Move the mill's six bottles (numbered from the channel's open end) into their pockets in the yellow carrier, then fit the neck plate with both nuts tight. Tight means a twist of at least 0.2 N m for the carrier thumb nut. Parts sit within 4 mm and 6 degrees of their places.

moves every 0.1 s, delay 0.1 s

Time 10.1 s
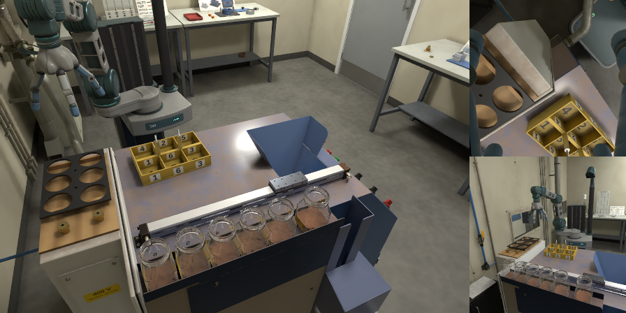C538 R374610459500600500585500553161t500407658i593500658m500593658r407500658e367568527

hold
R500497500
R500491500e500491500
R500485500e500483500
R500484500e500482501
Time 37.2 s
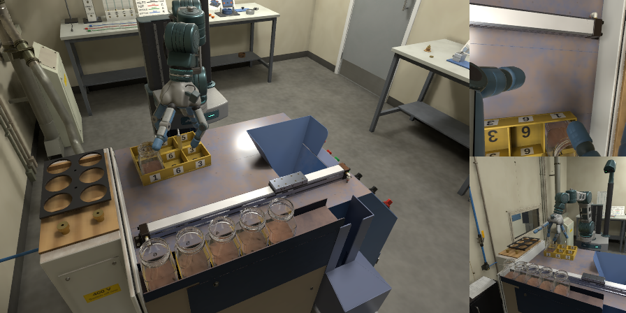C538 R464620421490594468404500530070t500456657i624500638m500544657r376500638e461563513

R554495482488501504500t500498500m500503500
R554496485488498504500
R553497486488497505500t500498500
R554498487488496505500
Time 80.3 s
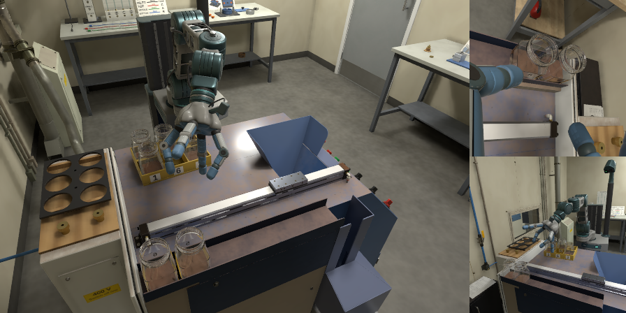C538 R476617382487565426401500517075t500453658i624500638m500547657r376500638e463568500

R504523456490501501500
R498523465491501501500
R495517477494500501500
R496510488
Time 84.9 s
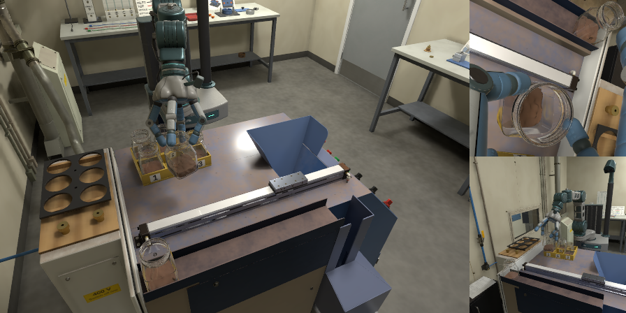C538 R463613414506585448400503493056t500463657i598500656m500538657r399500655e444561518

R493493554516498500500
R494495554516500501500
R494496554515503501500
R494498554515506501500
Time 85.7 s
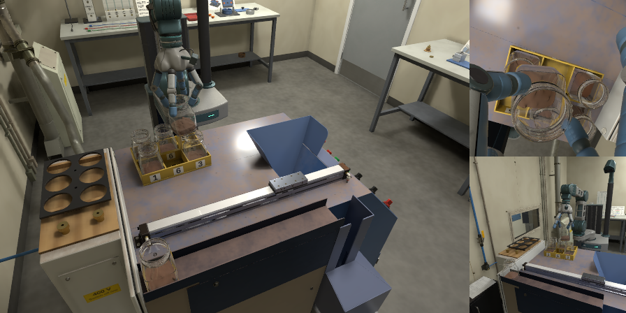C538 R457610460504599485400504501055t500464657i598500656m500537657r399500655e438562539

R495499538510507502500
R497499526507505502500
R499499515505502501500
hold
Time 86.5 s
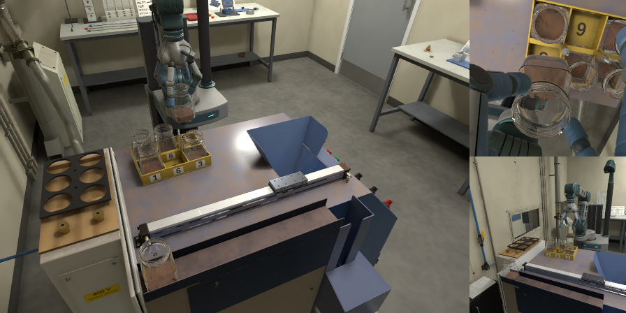C538 R455610478500600500401500512054t500464657i598500656m500537657r399500655e438564546

hold
Rt500509497i501500500m500485494r499500499
Rt500511497m500482493
Ri499500500m500481493r501500500
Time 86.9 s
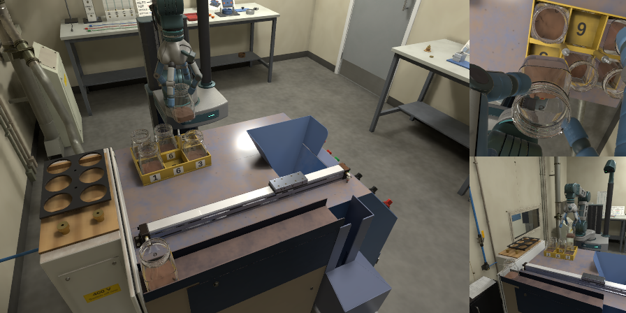C538 R455610478500600500401500512054t500464657i598500656m500536657r399500655e438564546

Rt500512497i499500500r503500501
Rr504500502
hold
hold
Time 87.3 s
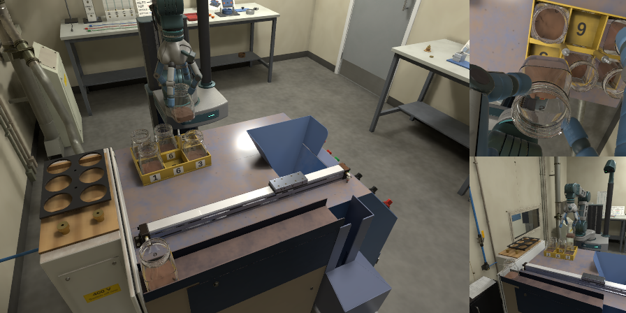C538 R455610478500600500401500512053t500464657i597500656m500536657r401500655e438564546

hold
hold
hold
R501506502500502500500
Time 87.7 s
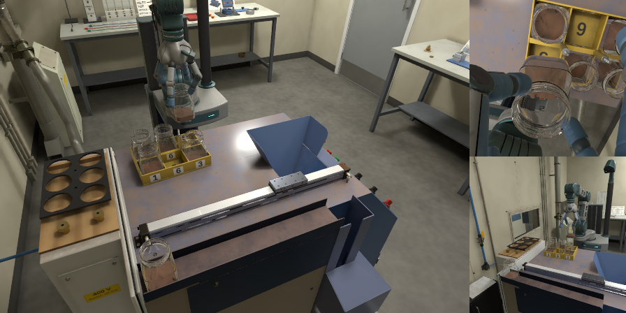C538 R455610478500600500401500512053t500464657i597500656m500536657r403500656e438564546

R501515503500504500500
R501528504500506500500
R501538503500505500500
R501542502500503500500
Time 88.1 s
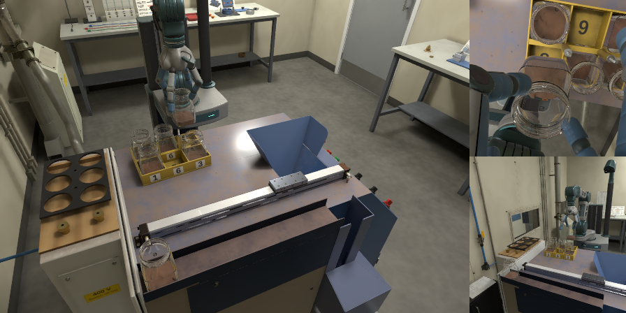C538 R455617479500600500402500517053t500464657i597500656m500536657r403500656e438565548

R501539501
R500530501
R499519501
R500512500
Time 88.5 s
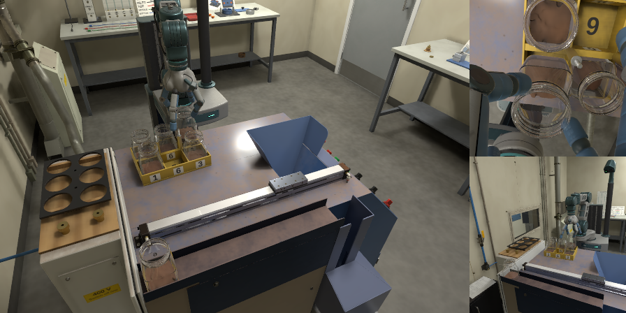C538 R456634480500600500402500520053t500464657i597500656m500536657r403500656e439565550

R500509500
R500505500
hold
hold
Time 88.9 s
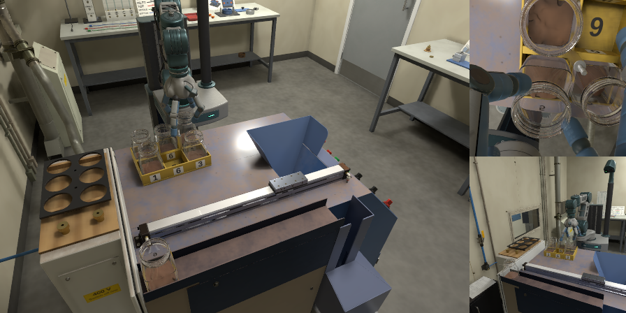C538 R456638480500600500402500520053t500464657i597500656m500536657r403500656e439565550

R500503500
R500507500
R500511500
R500513500
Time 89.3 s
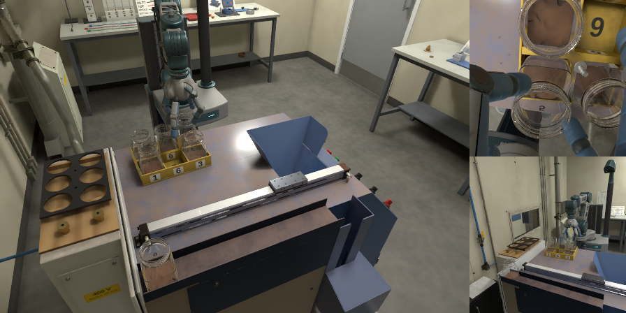C538 R456640480500600500402500520053t500464657i597500656m500536657r403500656e439565550

R500512500
R499510500t500509497m500486495
R499505500t500503499m500495499
R500503501t500499500m500501500
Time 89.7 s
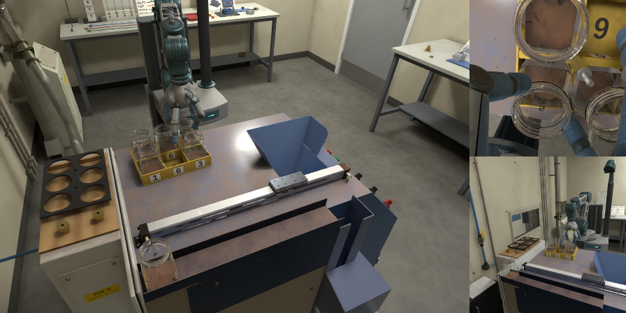C538 R455645479500600500402500520053t500464657i597500656m500536657r403500656e439565549

Rt500497500m500503500
Rt500495500m500505500
Rt500492500i513500493m500506500r487500493
Rt500494500i518500489r480500488
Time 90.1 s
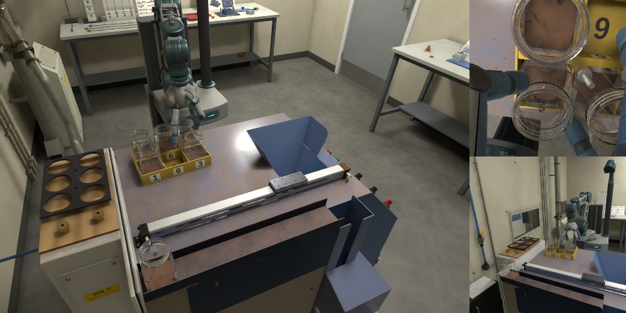C538 R456646480500600500402500520060t500461657i597500656m500540657r403500656e439565548

Rt500497500i518500489m500502500r480500487
Ri515500489
Rt500501500r492500493
Ri506500495r494500495
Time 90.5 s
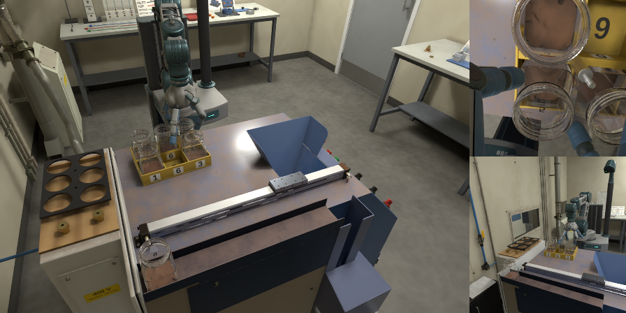C538 R456646480500600500402500520070t500455657i617500644m500544657r382500644e439565548

Ri504500497
hold
Rr499500499
R500496500
R500490501499500501500
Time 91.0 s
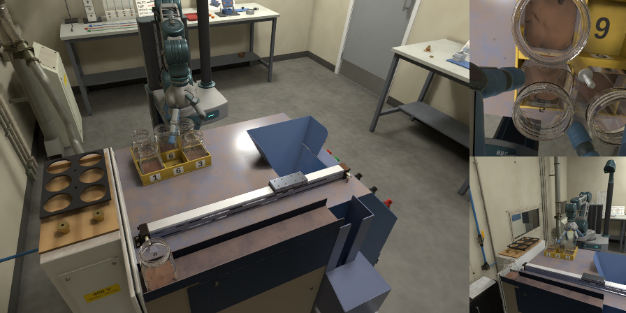C538 R456646480500600500402500520069t500456657i624500638m500544657r376500638e439565548

R500480501497500501500
R500468500495500501500e491506512
R501462491494500501500
R502464476492500502500
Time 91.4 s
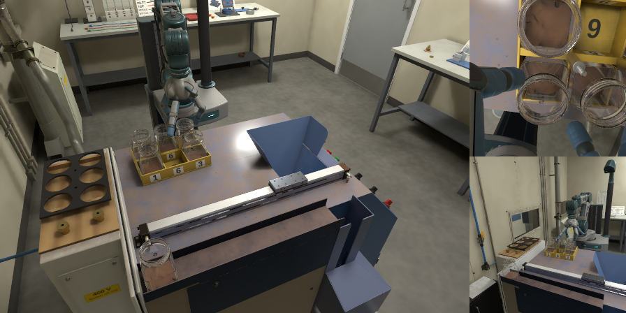C538 R455637480499600495402500520069t500456657i624500638m500544657r376500638e437567552

R504473461492500502500
R504483451492500502500
R503489446491500502500
R504491445491500503500
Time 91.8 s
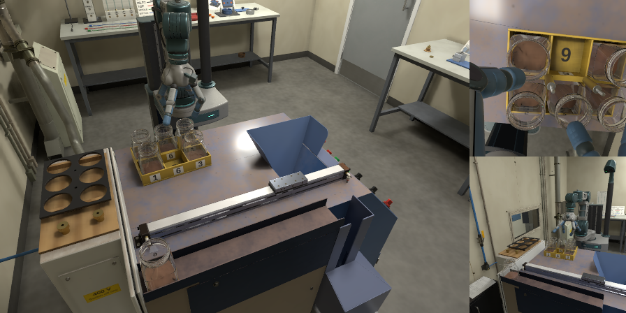C538 R457625465497599484402501520069t500456657i624500638m500544657r376500638e440564544

R504492445490500503500
R504492444490500502500
R503492444489500502500
R503493444488500502500
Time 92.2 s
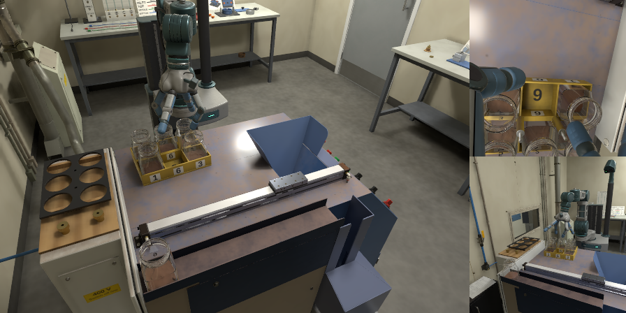C538 R458621442494596472402500520069t500456657i624500638m500544657r376500638e446561529

R504495444487500503500
R503496444486500503500
R503496444486500503500t500497500m500503500
R503496444485499503500
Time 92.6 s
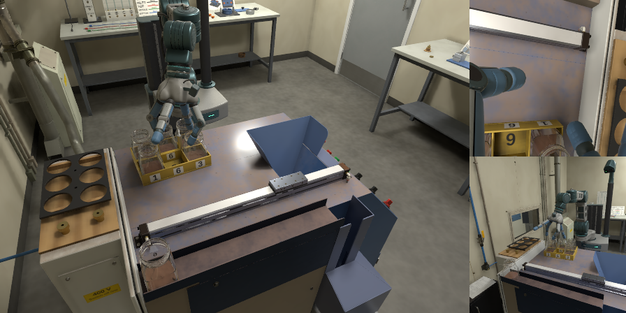C538 R460618415490589455402500520069t500456657i624500638m500544657r376500638e453562512

R504497444484499503500
R504498444484499503500
R504498444485499503500
R503499444485499503500
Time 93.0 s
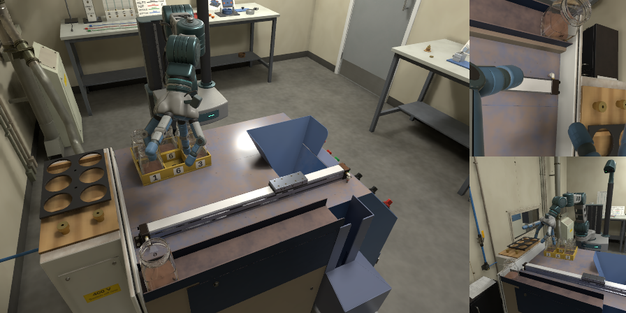C538 R461617394488579440402500520074t500453657i624500638m500546657r376500638e456566503

R501503444485500503500
R499510445485500502500
R497517449487499502500
R494523456489499502500
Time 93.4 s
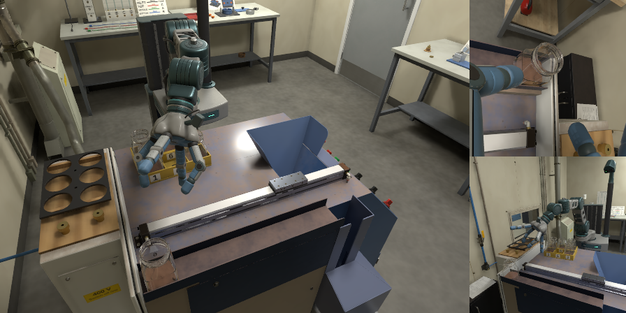C538 R462617370485565426402500519074t500453657i624500638m500547657r376500638e459574489

R495522466491500502500
R496517478494500501500
R498510489496499500500
R498504496
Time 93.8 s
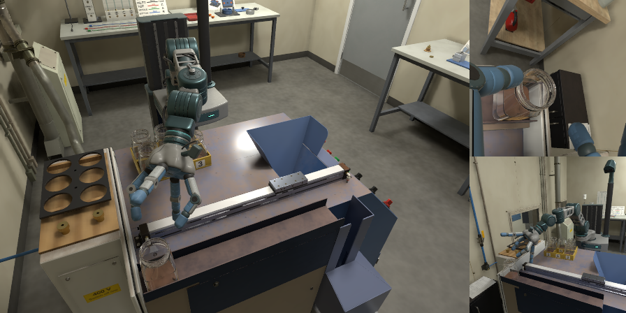C538 R460626356484556419402500519074t500453657i624500638m500547657r376500638e460583479

hold
hold
hold
R499504496
